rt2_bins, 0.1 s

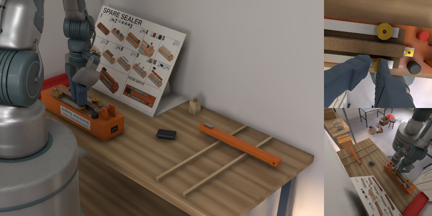R 386 279 96, -1 0 -100, -5 -100 0, 14. Base. Camera -418 -1043 895, 58 67 -47, 77 -64 4

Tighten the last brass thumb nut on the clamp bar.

0 128 128 125 126 128 136 216 128 128 128
